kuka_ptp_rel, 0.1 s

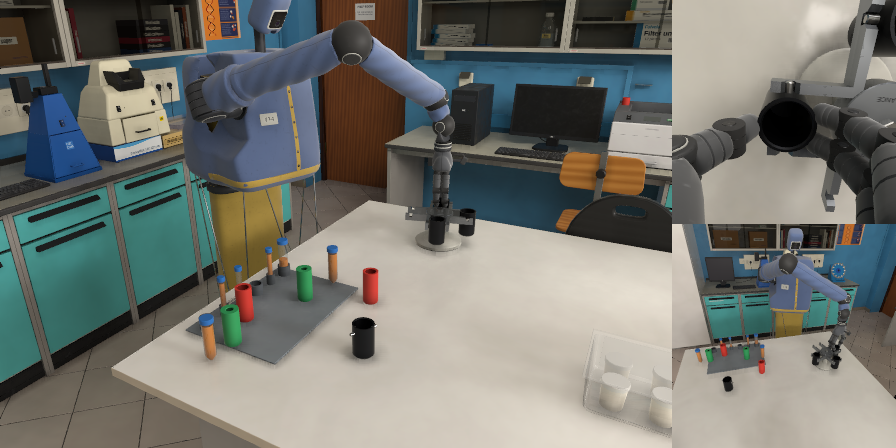R joints 113 -19 -116 88 -58 21 -108, 609 369 1030, 3 0 -100, 59 -81 2, 44, tips 0 -33 176, 15 35 178, -15 32 178. Torso joints 789. Base. Camera 1724 -1063 1666, -71 59 -38, 65 76 -2

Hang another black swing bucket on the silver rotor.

GRIP(46.2)
SET_thumb({thumb_x 0.0, thumb_y -1.0, thumb_z 0.2})
SET_index({index_x 0.0, index_y 2.3, index_z 0.0})
SET_middle({middle_x 0.0, middle_y 2.3, middle_z 0.1})
